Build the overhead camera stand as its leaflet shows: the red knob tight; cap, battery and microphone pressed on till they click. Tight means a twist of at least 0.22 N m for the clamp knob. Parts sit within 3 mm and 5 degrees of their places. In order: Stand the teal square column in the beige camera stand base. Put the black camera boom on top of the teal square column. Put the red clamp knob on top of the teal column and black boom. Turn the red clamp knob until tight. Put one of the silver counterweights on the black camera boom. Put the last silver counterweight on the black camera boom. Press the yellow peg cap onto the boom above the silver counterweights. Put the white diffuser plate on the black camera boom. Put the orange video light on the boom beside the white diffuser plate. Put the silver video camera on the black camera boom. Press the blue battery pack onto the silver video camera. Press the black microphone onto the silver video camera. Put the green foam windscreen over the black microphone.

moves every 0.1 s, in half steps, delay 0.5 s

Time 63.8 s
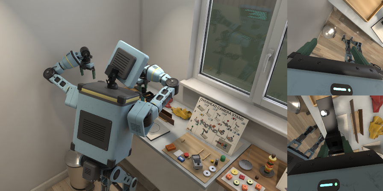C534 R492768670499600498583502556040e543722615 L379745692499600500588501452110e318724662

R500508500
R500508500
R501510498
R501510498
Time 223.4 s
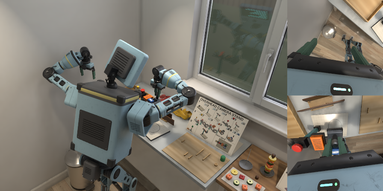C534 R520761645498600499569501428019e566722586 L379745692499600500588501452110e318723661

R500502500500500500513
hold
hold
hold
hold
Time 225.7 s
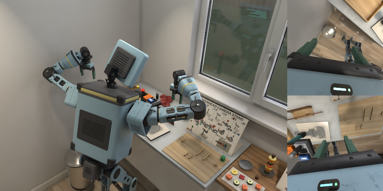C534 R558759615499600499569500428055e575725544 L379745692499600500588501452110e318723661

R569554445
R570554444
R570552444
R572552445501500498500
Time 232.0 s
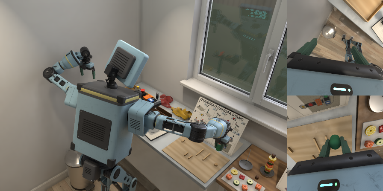C534 R622815564500600500568499427032e568738514 L379745692499600500588501452110e318723661

R433444556
R431444555
R432444553
R434444554502500501500
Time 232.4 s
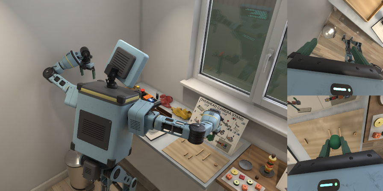C534 R609804574501600500568500427032e567737511 L379745692499600500588501452110e318723661

R434446554
R432444553e517484543
R434444554e519478547
R434444554
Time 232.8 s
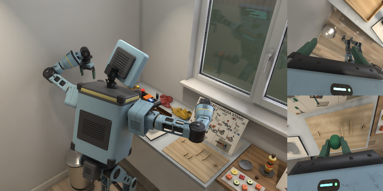C534 R592789587500600500568500427032e569736514 L379745692499600500588501452110e318723661

R432446553
R432444553
R434444554
R434444554502500501500e506464569
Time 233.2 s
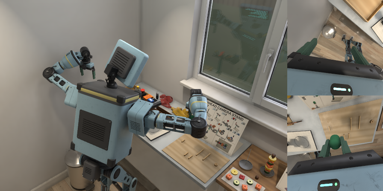C534 R578777599500600500568500427032e572732523 L379745692499600500588501452110e318723661

R434444554e501462569
R432444553e497460575
R431448555e490462578
R430452556e485460579
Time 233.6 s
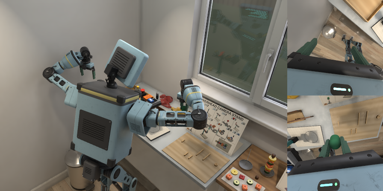C534 R563764611500600500568500427032e575728537 L379745692499600500588501452110e318723661

R428456560e481462581
R426460558e476464578
R426474558e470468579
R429490558e469476573
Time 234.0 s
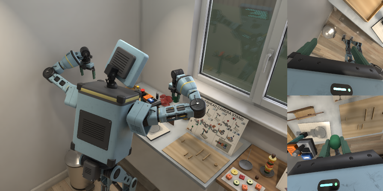C534 R548752623500600500568501427032e574719554 L379745692499600500588501452110e318723661

R437498549
R451510537
R470516523
R488518511
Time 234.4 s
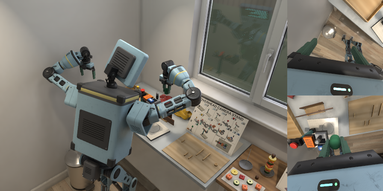C534 R531744636500600500568500427032e569711572 L379745692499600500588501452110e318723661

R498512503
hold
R500500500
hold
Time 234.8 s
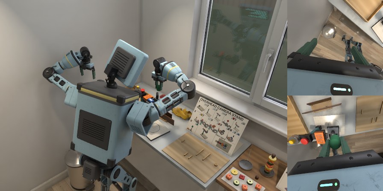C534 R520745644500600500568500427032e564708583 L379745692499600500588501452110e318723661

hold
R497502501502500501500
R496502499
R497506501
R500510500
R500512500
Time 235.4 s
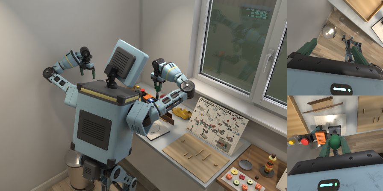C534 R520747645499600500568501427032e564709584 L379745692499600500588501452110e318723661

R500510500
R500510500
R500510500
R500512500
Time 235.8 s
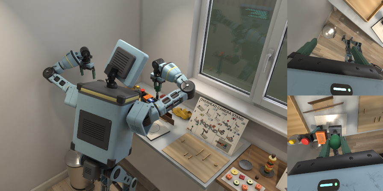C534 R519747645499600501568502427032e564710584 L379745692499600500588501452110e318723661

R500512500
R500510500
R500510500
R500510500
